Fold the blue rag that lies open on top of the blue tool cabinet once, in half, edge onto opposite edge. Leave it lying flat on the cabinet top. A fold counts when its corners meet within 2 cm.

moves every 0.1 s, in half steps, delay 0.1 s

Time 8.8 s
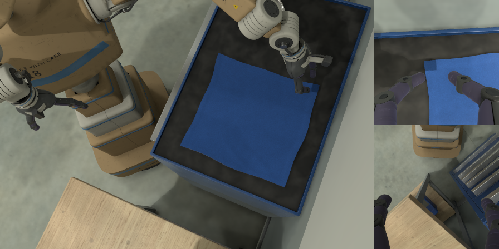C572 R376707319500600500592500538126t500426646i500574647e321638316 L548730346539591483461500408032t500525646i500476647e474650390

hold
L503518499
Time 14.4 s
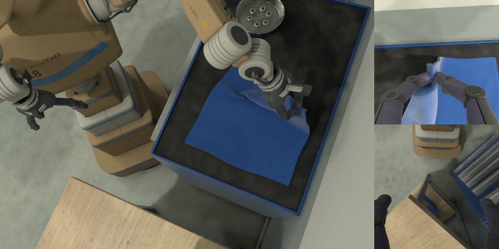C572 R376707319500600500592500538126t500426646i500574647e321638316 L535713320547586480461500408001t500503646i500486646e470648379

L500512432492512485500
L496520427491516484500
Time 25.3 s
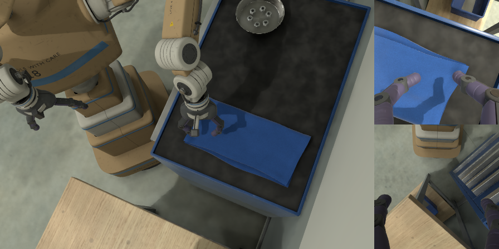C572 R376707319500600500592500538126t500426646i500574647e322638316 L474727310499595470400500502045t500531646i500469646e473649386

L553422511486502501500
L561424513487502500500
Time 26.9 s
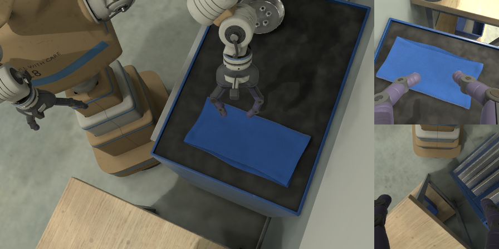C572 R376707319500600500592500538126t500426646i500574647e321638316 L497699315497588453400500507045t500531646i500469646e471643398

hold
hold
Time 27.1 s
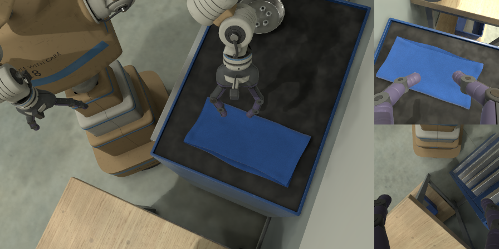C572 R376707319500600500592500538126t500426646i500574647e321638316 L497699315497588453400500507045t500531646i500469646e471643398

hold
hold
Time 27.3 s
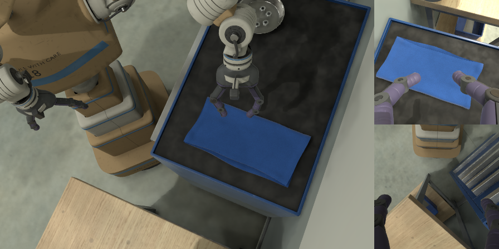C572 R376707319500600500592500538126t500426646i500574647e321638316 L497699315497588453400500507045t500531646i500469646e471643398

done
